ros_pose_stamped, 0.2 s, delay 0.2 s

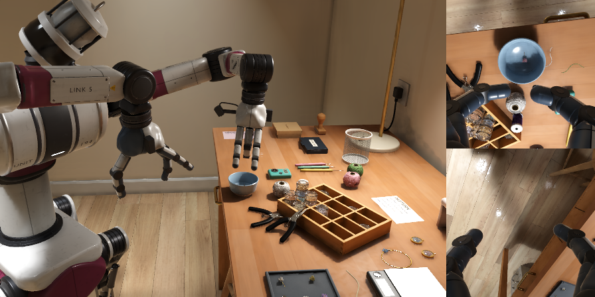R 562 57 139, -6 10 -99, 23 97 9, 87, tips 0 -57 145, 23 103 129, 0 48 147, -23 103 129. L 606 366 114, -3 -8 -100, -57 82 -4, 21, tips 0 20 129, 23 -102 129, 0 -19 131, -23 -103 129. Camera 1234 -459 576, -60 70 -39, 76 66 0
right_pose: {position: {x: 0.5622, y: 0.0568, z: 0.1387}, orientation: {x: -0.113, y: -0.992, z: -0.048, w: 0.037}}
right_gripper: {position: 0.0874}
right_thumb: {thumb_x: 0.0000, thumb_y: -0.0570, thumb_z: 0.1453}
right_index: {index_x: 0.0230, index_y: 0.1026, index_z: 0.1290}
right_middle: {middle_x: 0.0000, middle_y: 0.0480, middle_z: 0.1466}
right_ring: {ring_x: -0.0230, ring_y: 0.1026, ring_z: 0.1290}
left_pose: {position: {x: 0.6063, y: 0.3665, z: 0.1139}, orientation: {x: 0.296, y: -0.954, z: 0.031, w: 0.028}}
left_gripper: {position: 0.0210}
left_thumb: {thumb_x: 0.0000, thumb_y: 0.0200, thumb_z: 0.1288}
left_index: {index_x: 0.0230, index_y: -0.1024, index_z: 0.1289}
left_middle: {middle_x: 0.0000, middle_y: -0.0187, middle_z: 0.1309}
left_ring: {ring_x: -0.0230, ring_y: -0.1025, ring_z: 0.1292}

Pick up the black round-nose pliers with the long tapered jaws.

right_pose: {position: {x: 0.5849, y: 0.0710, z: 0.1386}, orientation: {x: -0.217, y: -0.970, z: -0.091, w: 0.067}}
right_gripper: {position: 0.0678}
right_thumb: {thumb_x: 0.0000, thumb_y: -0.0438, thumb_z: 0.1453}
right_index: {index_x: 0.0230, index_y: 0.1022, index_z: 0.1295}
right_middle: {middle_x: 0.0000, middle_y: 0.0409, middle_z: 0.1465}
right_ring: {ring_x: -0.0230, ring_y: 0.1022, ring_z: 0.1295}
left_pose: {position: {x: 0.6078, y: 0.3669, z: 0.1407}, orientation: {x: 0.345, y: -0.927, z: 0.109, w: 0.100}}
left_gripper: {position: 0.0215}
left_thumb: {thumb_x: 0.0000, thumb_y: 0.0199, thumb_z: 0.1289}
left_index: {index_x: 0.0230, index_y: -0.1021, index_z: 0.1294}
left_middle: {middle_x: 0.0000, middle_y: -0.0188, middle_z: 0.1309}
left_ring: {ring_x: -0.0230, ring_y: -0.1029, ring_z: 0.1291}
